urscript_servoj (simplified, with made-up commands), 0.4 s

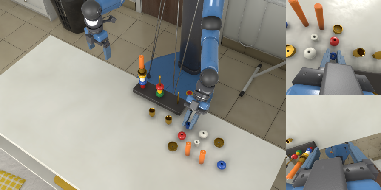R joints -21 48 66 0 -114 21, 638 2 206, 0 0 -100, 0 -100 0, 94. L joints 34 12 81 23 -53 -34, 598 476 26, 70 9 -71, 13 -99 -1, 22. Torso joints 667. Camera 1276 889 1217, -44 -44 -78, -67 74 -4
right: servoj([-0.3719, 0.8354, 1.1522, -0.0001, -1.9878, 0.3719])
right: rq_move(0)
left: servoj([0.5865, 0.2170, 1.4063, 0.3993, -0.9283, -0.5879])
left: rq_move(194)
set_torso([0.667])

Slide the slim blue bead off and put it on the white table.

left: servoj([0.5891, 0.2186, 1.3953, 0.4038, -0.9207, -0.5956])
left: rq_move(202)
